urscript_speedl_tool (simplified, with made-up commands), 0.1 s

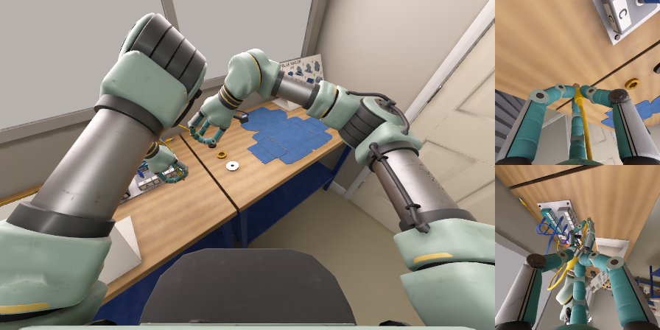R -147 304 414, -64 77 6, -9 0 -100, 7, tips 0 -15 146, 6 8 142, -6 8 142. L -249 471 399, 27 95 17, -45 -3 89, 7, tips 0 12 144, 9 -6 143, -10 -6 143. Base. Head 0 46. Camera 577, 0 72 69, 100 0 0

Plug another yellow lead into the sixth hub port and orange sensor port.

right: speedl(in_tool([0.060, 0.032, 0.223, 0.00, 0.00, 0.00]), a=5)
right: rq_move(245)
right: set_thumb([0.000, 0.000, 0.000])
right: set_index([0.000, 0.000, 0.000])
right: set_middle([0.000, 0.000, 0.000])
left: speedl(in_tool([0.040, 0.008, -0.205, 0.02, 0.29, 0.13]), a=5)
left: rq_move(214)
left: set_thumb([0.000, 0.000, 0.000])
left: set_index([0.000, 0.000, 0.000])
left: set_middle([0.000, 0.000, 0.000])
set_base([0.000, 0.000, 0.00])
set_head([0.00, 0.00])
